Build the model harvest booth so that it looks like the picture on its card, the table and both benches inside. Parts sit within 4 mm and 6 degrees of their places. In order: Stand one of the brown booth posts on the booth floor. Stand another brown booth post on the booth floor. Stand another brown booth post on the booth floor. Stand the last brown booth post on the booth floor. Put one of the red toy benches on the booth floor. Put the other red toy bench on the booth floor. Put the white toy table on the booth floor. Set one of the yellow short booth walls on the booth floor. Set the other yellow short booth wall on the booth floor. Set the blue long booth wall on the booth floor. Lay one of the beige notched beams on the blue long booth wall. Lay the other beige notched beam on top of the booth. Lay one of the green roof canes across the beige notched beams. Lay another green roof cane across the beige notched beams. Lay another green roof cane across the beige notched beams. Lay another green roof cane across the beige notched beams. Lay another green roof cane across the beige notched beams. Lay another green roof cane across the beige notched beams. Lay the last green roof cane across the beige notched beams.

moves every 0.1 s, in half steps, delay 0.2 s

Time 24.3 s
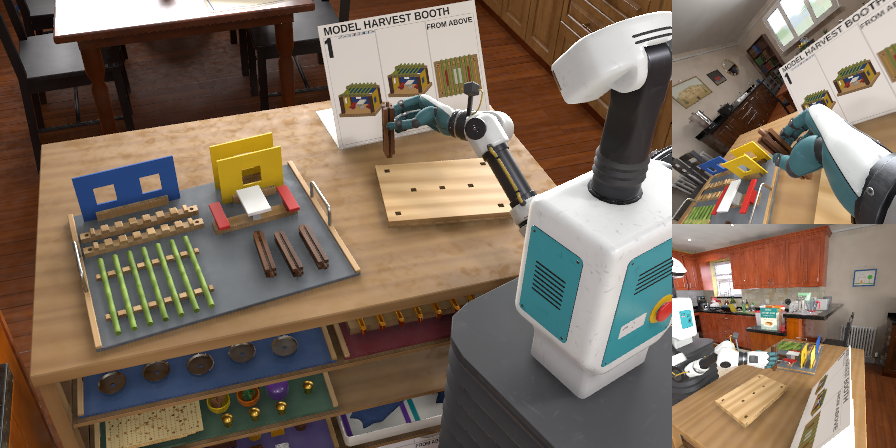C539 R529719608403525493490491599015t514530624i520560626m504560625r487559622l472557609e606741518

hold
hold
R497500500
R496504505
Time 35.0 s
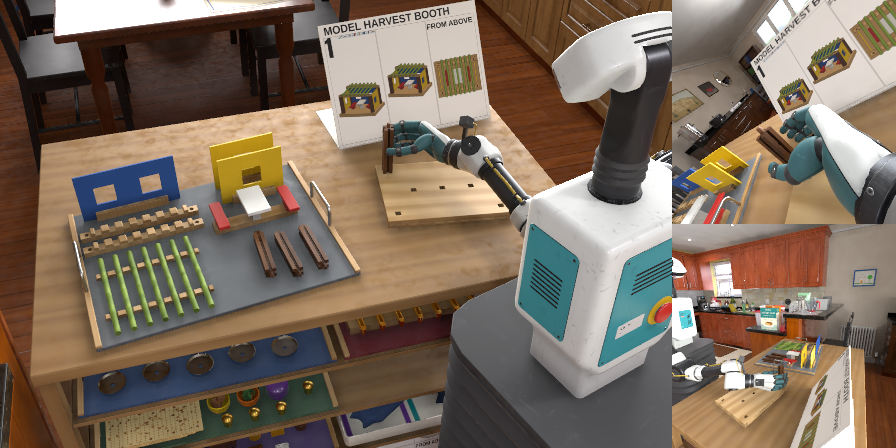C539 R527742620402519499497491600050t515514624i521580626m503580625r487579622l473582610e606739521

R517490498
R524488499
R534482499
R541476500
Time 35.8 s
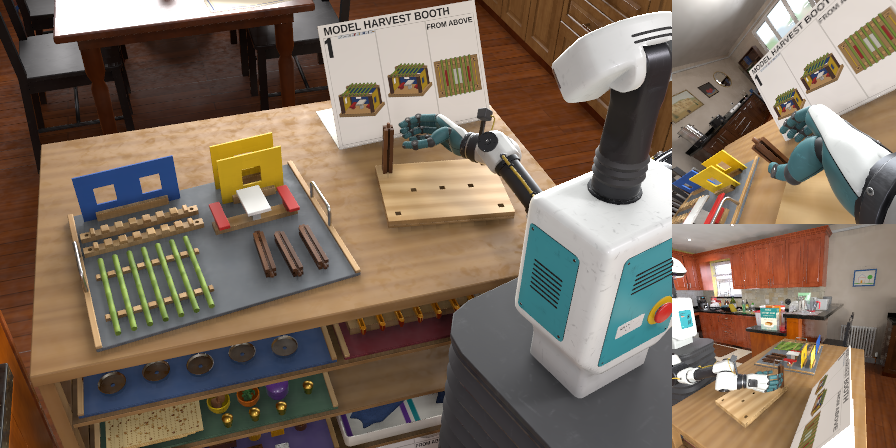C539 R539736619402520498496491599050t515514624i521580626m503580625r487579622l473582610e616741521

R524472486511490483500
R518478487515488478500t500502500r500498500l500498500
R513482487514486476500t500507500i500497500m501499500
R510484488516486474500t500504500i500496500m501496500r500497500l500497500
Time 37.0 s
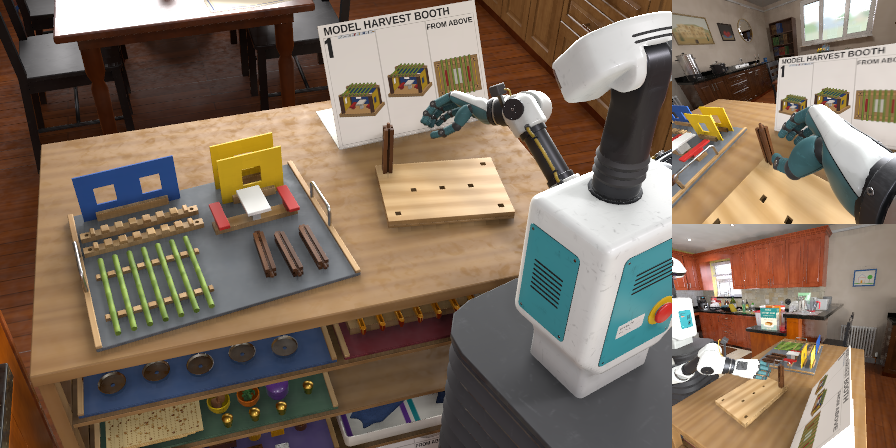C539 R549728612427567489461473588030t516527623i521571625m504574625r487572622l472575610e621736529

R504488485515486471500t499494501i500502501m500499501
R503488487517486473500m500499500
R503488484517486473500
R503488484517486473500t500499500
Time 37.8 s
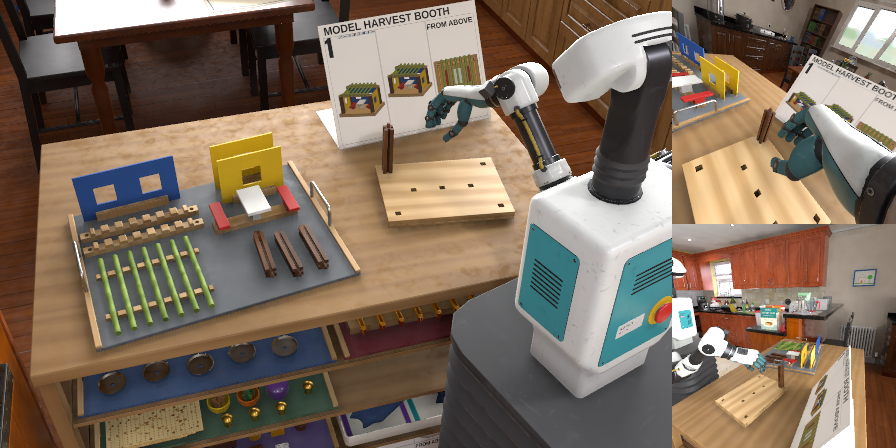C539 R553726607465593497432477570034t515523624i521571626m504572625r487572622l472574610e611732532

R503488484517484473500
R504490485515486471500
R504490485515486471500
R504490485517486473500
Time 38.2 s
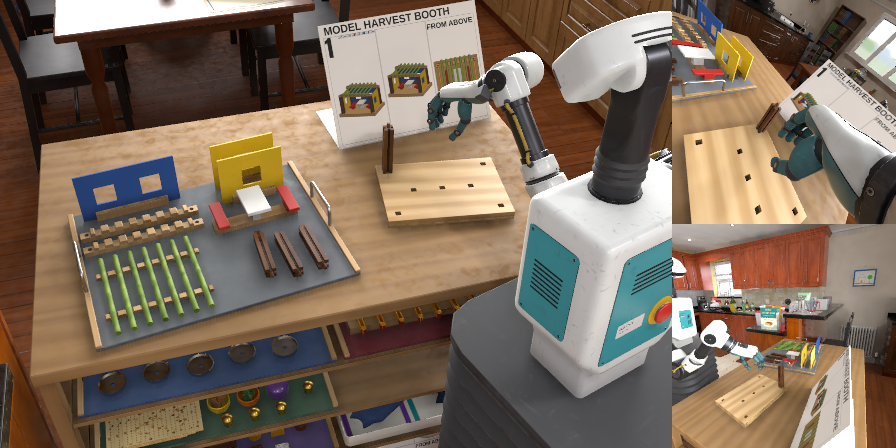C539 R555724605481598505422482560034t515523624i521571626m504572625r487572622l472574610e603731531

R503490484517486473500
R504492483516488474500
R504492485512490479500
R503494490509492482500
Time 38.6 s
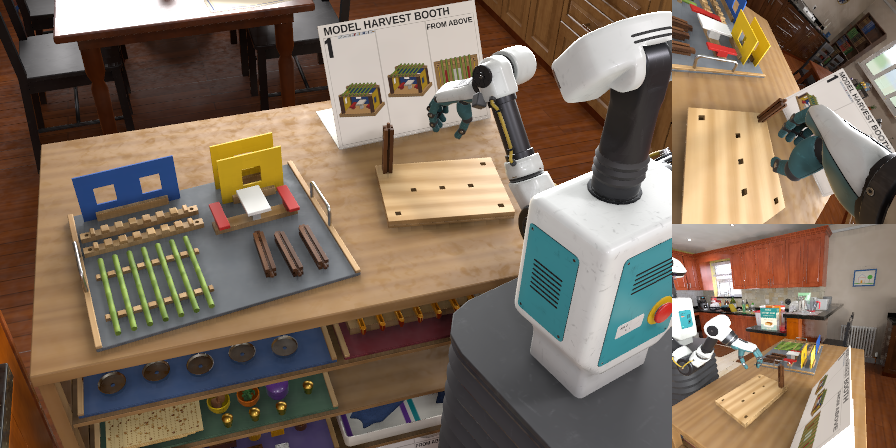C539 R557723602503598517413494549034t515523624i521571626m504572625r487572622l472574610e594729528

R501494493507494488500
R499496494505496491500
R501496496
hold
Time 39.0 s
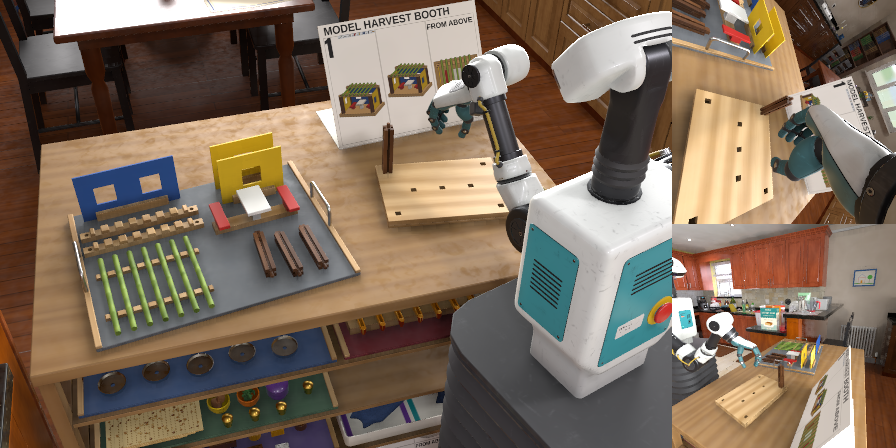C539 R558722601512597523411500545034t515523624i521571626m504572625r487572622l472574610e590728527

hold
hold
B500500503
B500500511
B500500522
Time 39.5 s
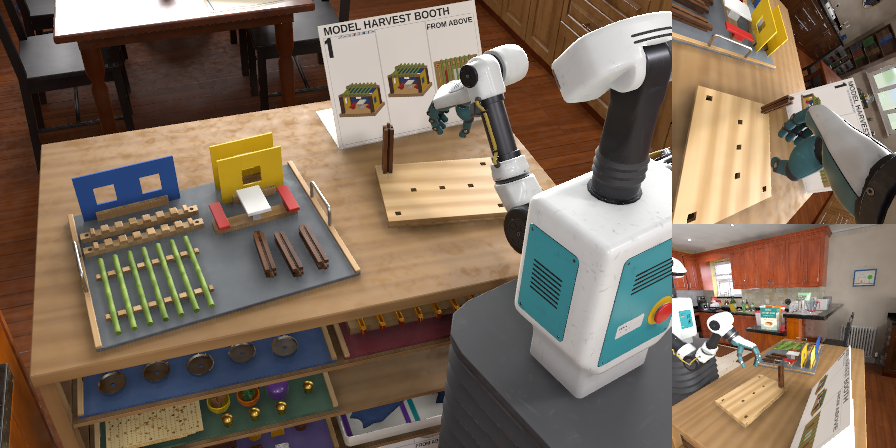C539 R558722601512597523411501545034t515523624i521571626m504572625r487572622l472574610e589728527

B500500534
B500500545
B500500554
B500500563
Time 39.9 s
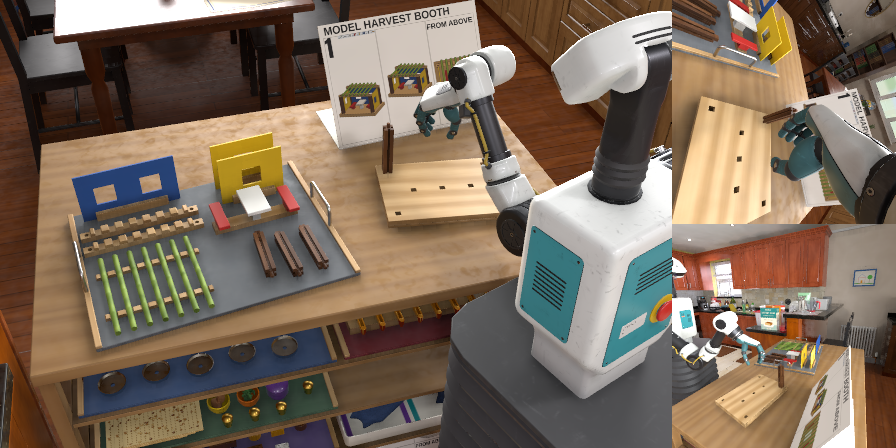C539 R543722597510597524407501536034t515523624i521571626m504572625r487572622l472574610e582728526

B500500569
B500500574
B500500575
B500500577
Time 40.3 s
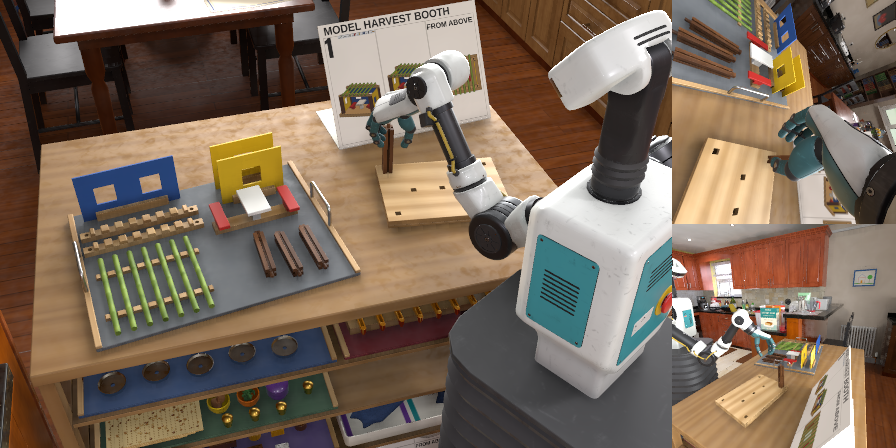C539 R518722587506597525402501518034t515523624i521571626m504572625r487572622l472574610e567728524

B500500575
B500500572
B500500568
B500500560
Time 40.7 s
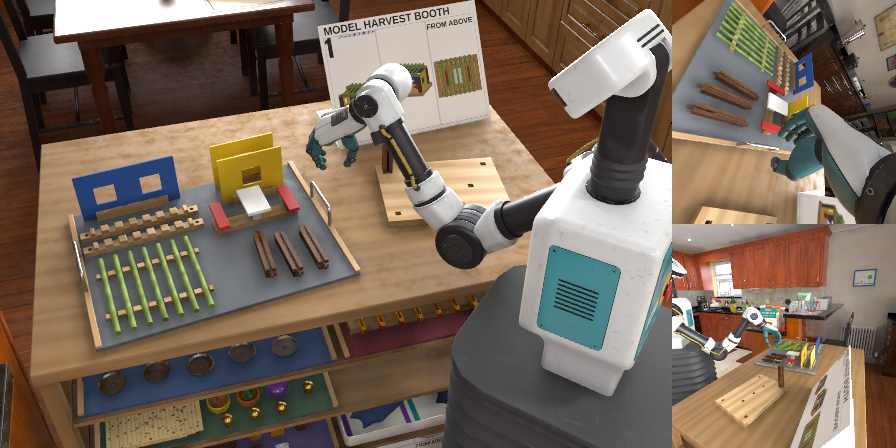C539 R489722567500597526400501495034t515523624i521571626m504572625r487572622l472574610e551728517

B500500552
B500500542
B500500531
B500500520
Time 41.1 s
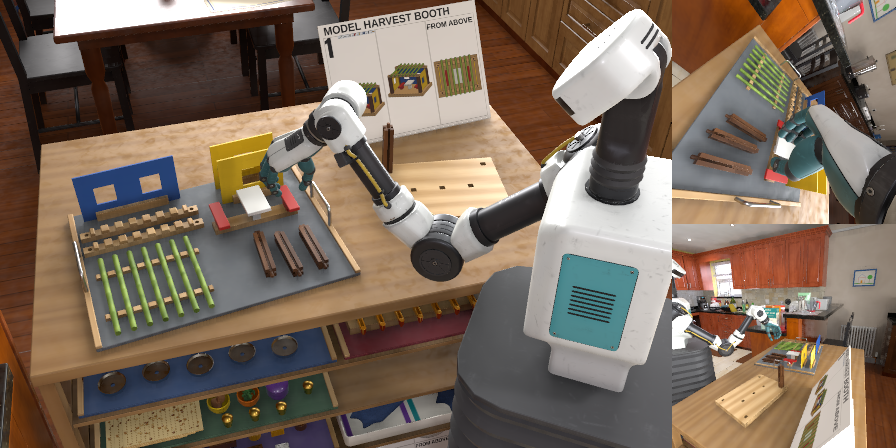C539 R470722548495597525402501478034t515523624i521571626m504572625r487572622l472574610e541728510

hold
hold
hold
hold
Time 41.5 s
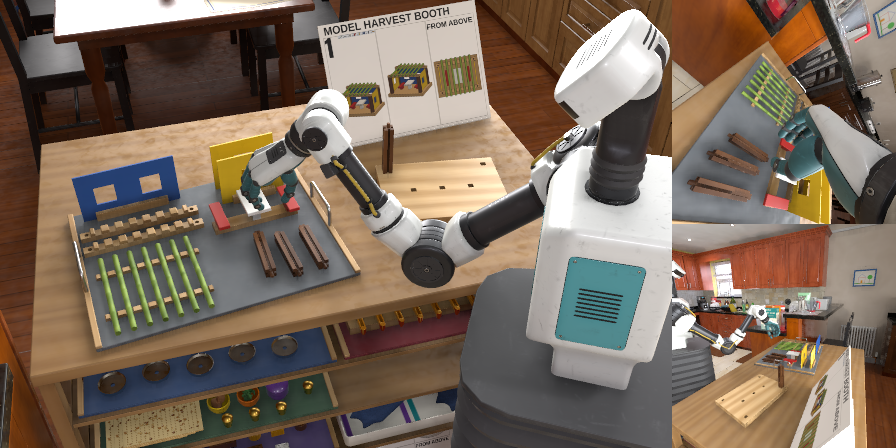C539 R465722542494597525404501473034t515523624i521571626m504572625r487572622l472574610e539728508

hold
R500502497
R498512496
R495526496
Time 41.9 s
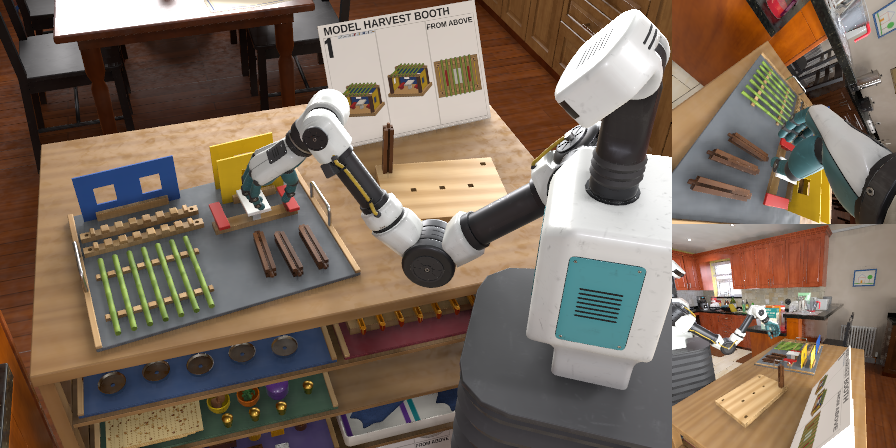C539 R465723542494597525404501473034t515523624i521571626m504572625r487572622l472574610e539728508

R490538497500498500500
R485552496
R484558497500498503500
R487564497
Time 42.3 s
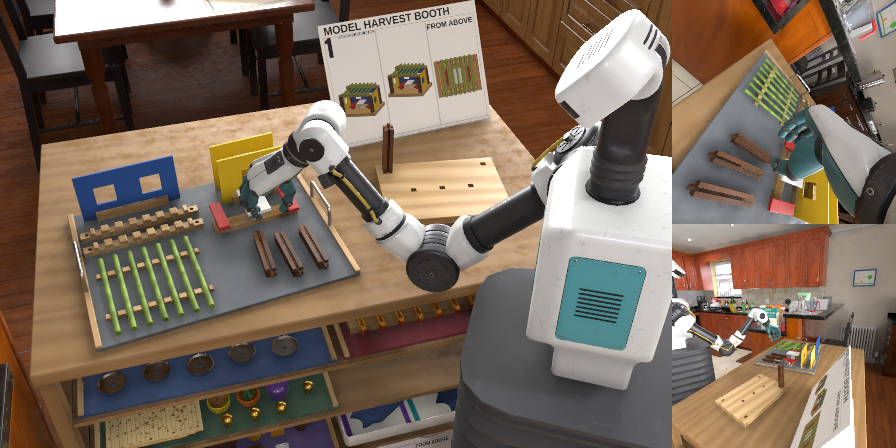C539 R463733542494597525404501472034t515523624i521571626m504572625r487572622l472574610e542731507

R488564498
R491558498500498500500
R494550498
R496538499
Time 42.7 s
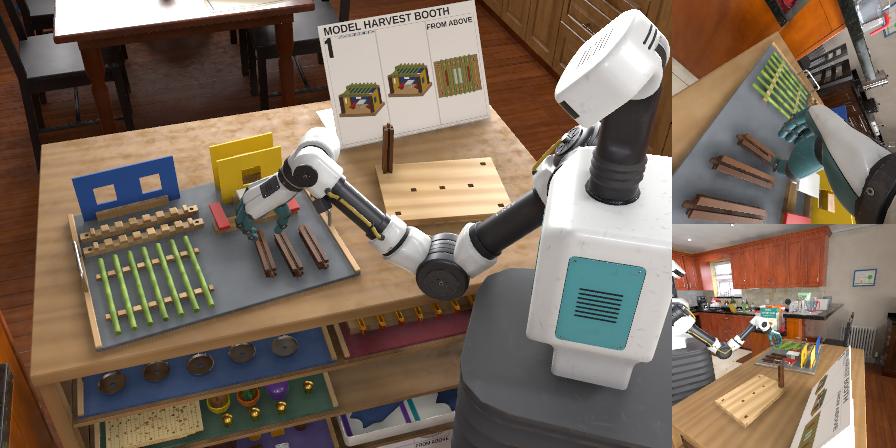C539 R460745542493597525404500471034t515523624i521571626m504572625r487572622l472574610e546735506

R498526496
R501516496
R501508496
hold
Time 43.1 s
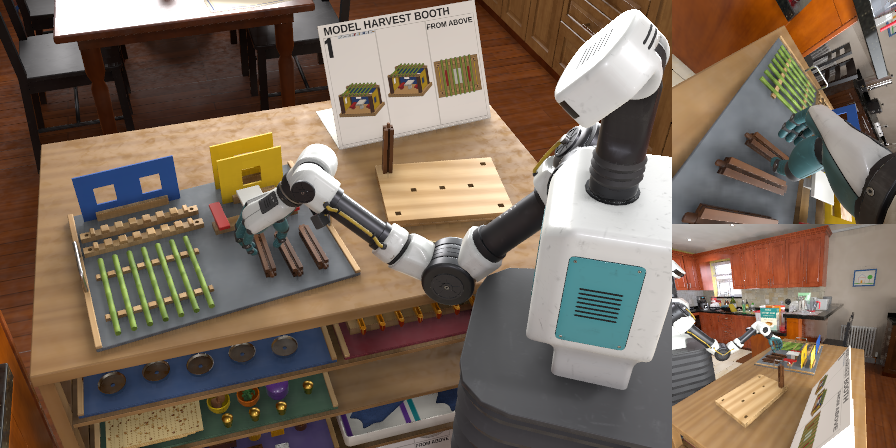C539 R459752542493597525404500471034t515523624i521571626m504572625r487572622l472574610e548737505

R501498498
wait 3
R501498498
R501500498
R501504498502500501500
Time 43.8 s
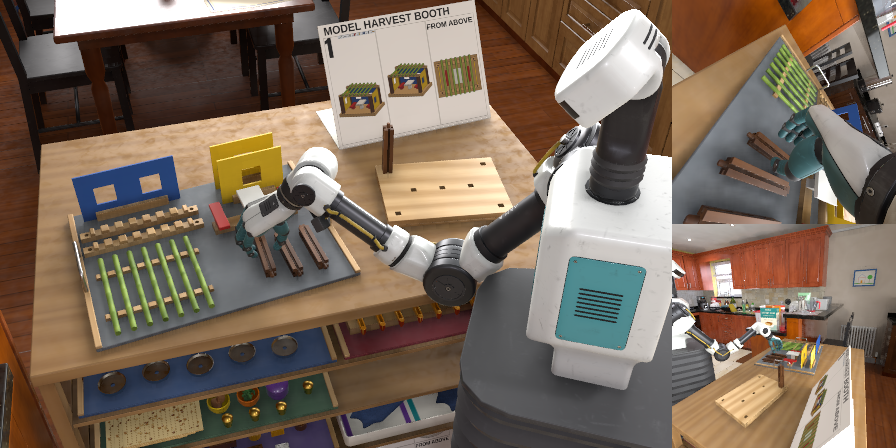C539 R459753542493597525404500471034t515523624i521571626m504572625r487572622l472574610e549737505

R502508497
R501510496
R500510497
R500508500
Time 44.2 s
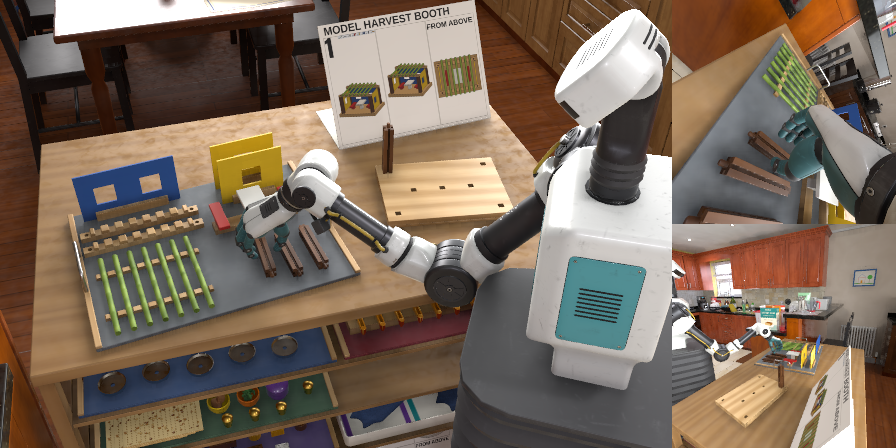C539 R460755542492596525404500471034t515523624i521571626m504572625r487572622l472574610e549738505

R503506500
R501506498
R501508498
R501508498
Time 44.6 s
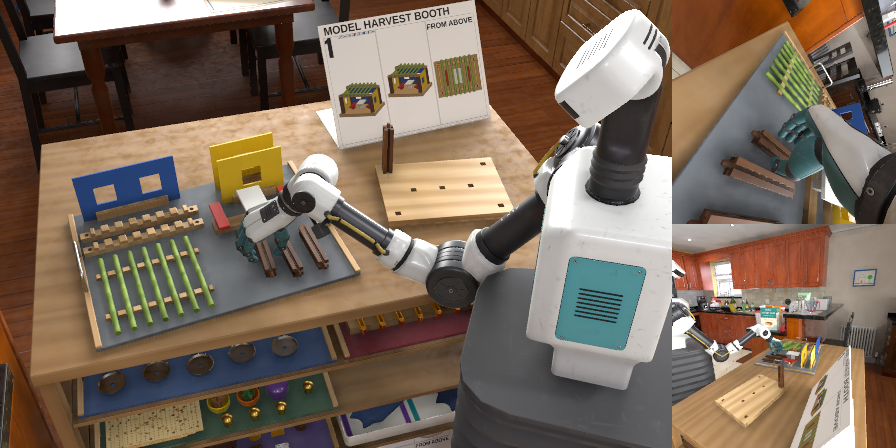C539 R459757542492596525404500471034t515523624i521571626m504572625r487572622l472574610e550738505

R502508497
R502506497
R501504498
hold
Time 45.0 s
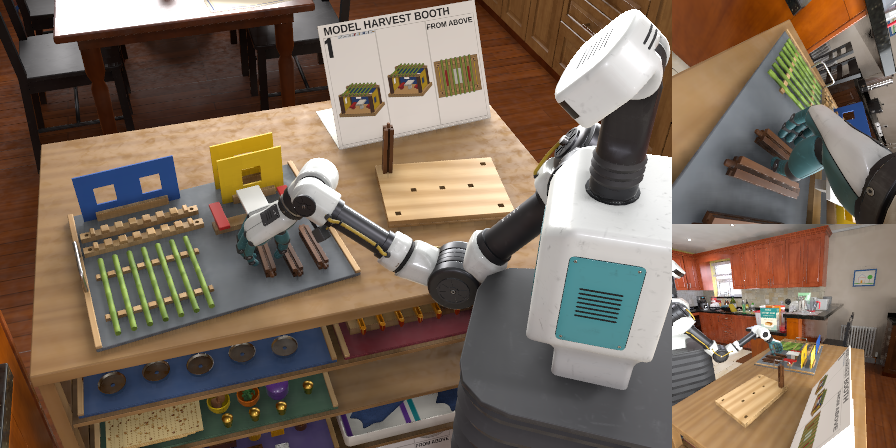C539 R459760542492596525404500471034t515523624i521571626m504572625r487572622l472574610e551739505

hold
hold
Rt500505500i500493500m500495500r500495500l500496500
hold
Ri500493500m500495500r500495500l500496500
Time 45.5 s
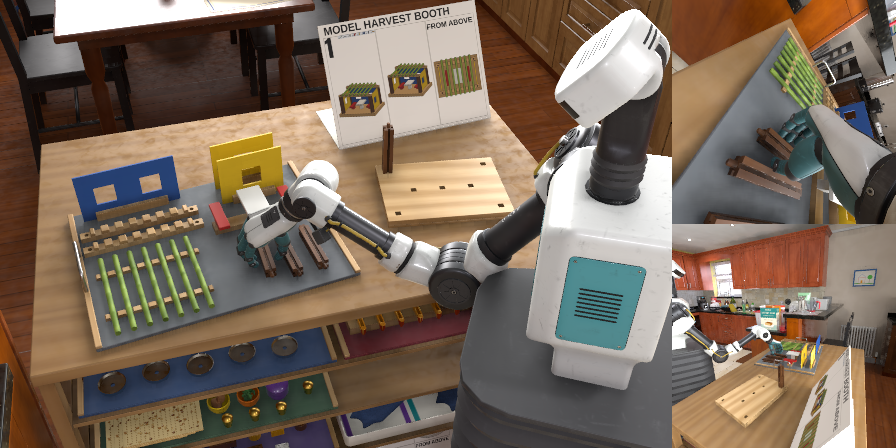C539 R459760543492596525404500471032t515523624i521570626m504571625r487571622l472574610e551739505

Rt500504500i500493500m500495500r500495500l500495500
Rt500504500i500493500m500495500r500495500l500495500
Rt500501500i500498499m500495500r500495500l500494500
Rt500499500m500495500r500495500l500494500
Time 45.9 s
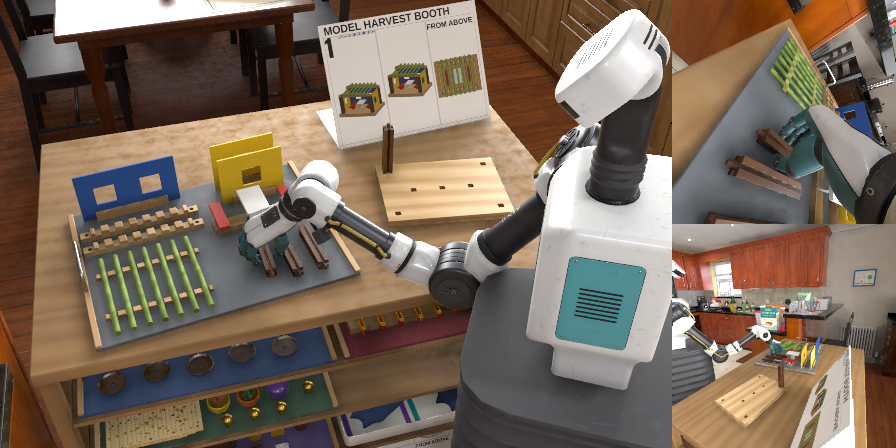C539 R459760543492596525404500471020t515528625i521562627m504564626r487564622l472567610e551739505

Rt500502500i500496499m500499500r500492500l500492500
Rt501515496i500490498m500498498l500493500
Rt503527491i499485495m500496497r501497499
Rt504535486i499482493m500493497r501495498
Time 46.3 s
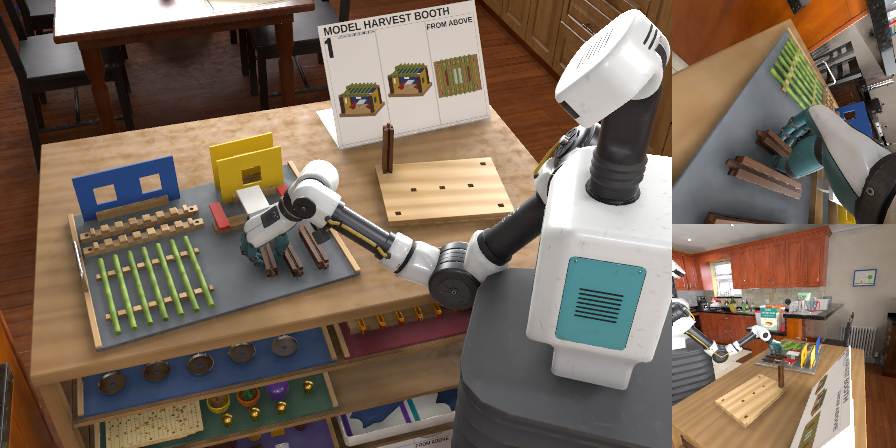C539 R459760543492596525404500471018t515526625i521559626m504561625r487558623l472558610e551739505

R501496496t503533487
R501494496
R502486494
R502474494
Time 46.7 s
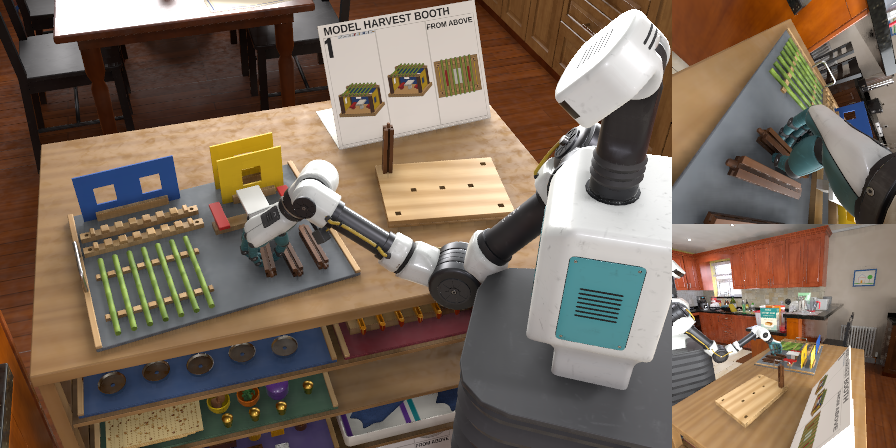C539 R459760542492596525404500471015t516529624i522559626m504560625r487559623l472557610e551739505

R503460493
R503448490499500502500
R502444488494502501500t502531488i498481492r501493497
R502444488492502501500
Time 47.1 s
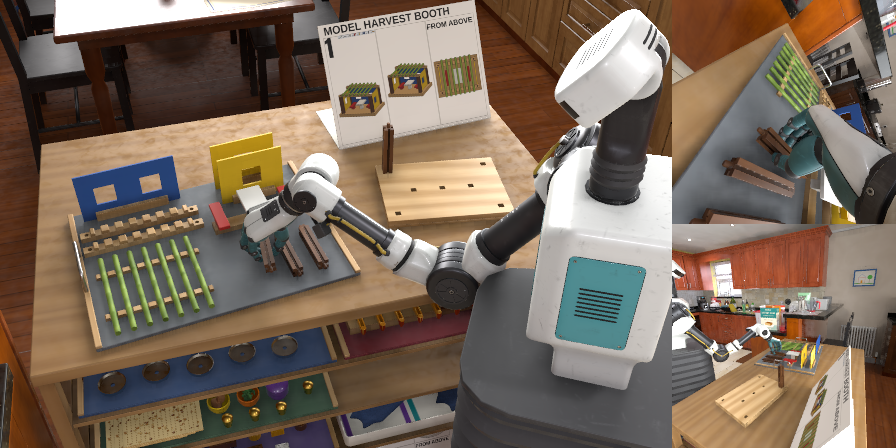C539 R460753541492597525404499471015t516529624i522559626m504560625r487559623l472557610e549738504

R502448488487504500500
R501456493482506501500
R500466497476508501500m501492496r501495498
R497474500472510503500
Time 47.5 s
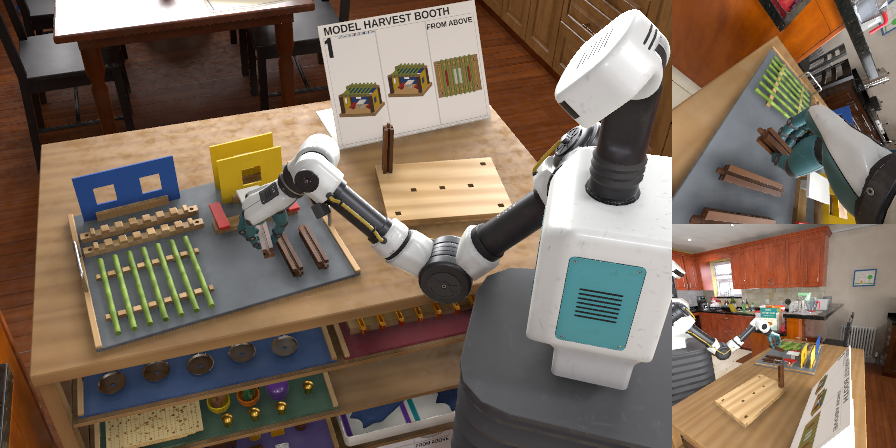C539 R460742539492599513403495475015t516530624i523559626m504561625r488557622l472557610e546735507

R497480500469512503500
R497482500469512503500i496481492r500497499
R499480502469510503500
R498480503469510503500
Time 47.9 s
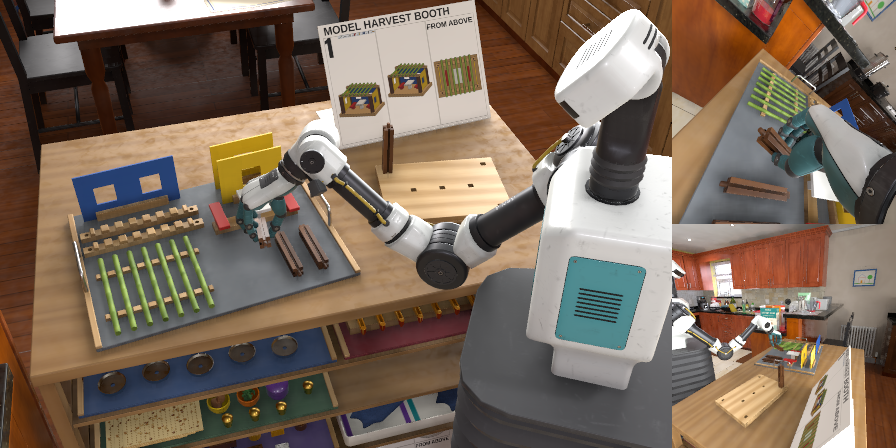C539 R459739539490599495402489484015t516530624i523559626m505561625r488557622l472557610e547734515

R498482503469510503500
R497484500469510503500
R498482499469512503500
R500482500469512503500
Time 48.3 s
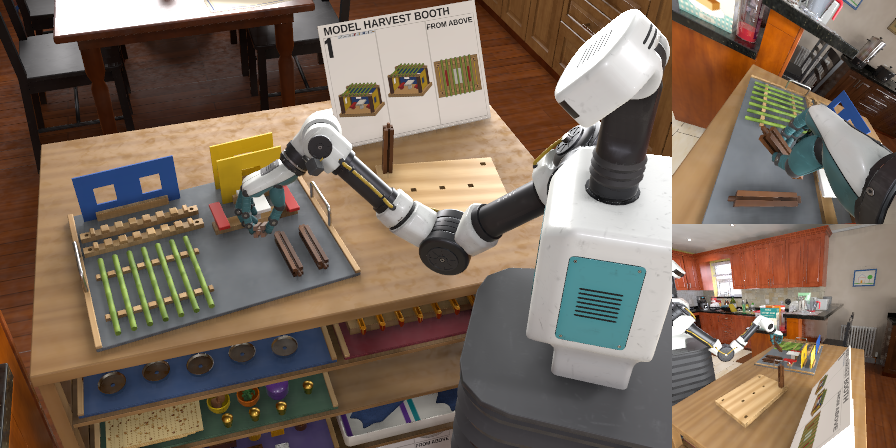C539 R458735539486594470401484496015t516530624i519560626m505561625r488556621l472557610e549733523

R499484502469510503500
R499484502469510503500
R499484502470510502500t501530488i501480492r500499500
R499484502470510502500
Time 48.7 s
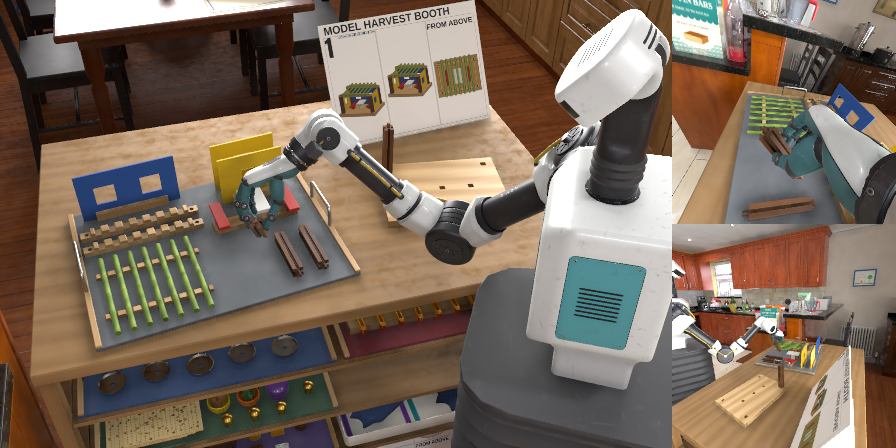C539 R457732539481586453402482506015t516530624i519560626m505561625r488556621l472557610e553733529

R499484502469512503500
R500484500469512503500
R500484500471510505500r501496499
R500484500469510503500
